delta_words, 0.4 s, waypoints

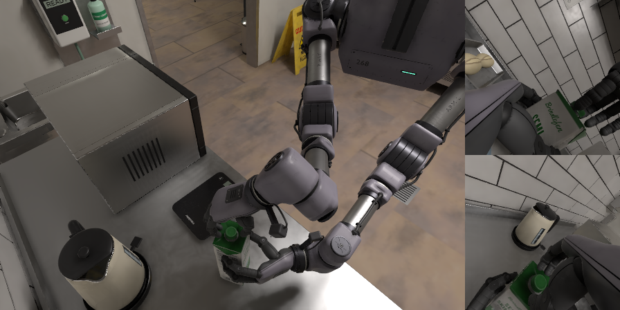R -32 572 289, 0 100 0, -99 0 13, 40, tips 15 19 124, 23 73 125, 5 74 125, -13 74 122, -34 74 109. L -25 643 285, -85 -14 51, 51 0 86, 62, tips 15 -7 124, 24 -84 125, 5 -85 125, -14 -85 122, -35 -82 109. Base. Camera 812, -4 74 67, 100 5 0

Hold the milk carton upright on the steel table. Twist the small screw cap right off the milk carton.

R right 1 near 2 tipaway 0 close 17t500507500i500493500m500491500r501490500l502492500 L right 0 tipaway 0 close 15t503454489i498526495m500516497r500508500l498505501
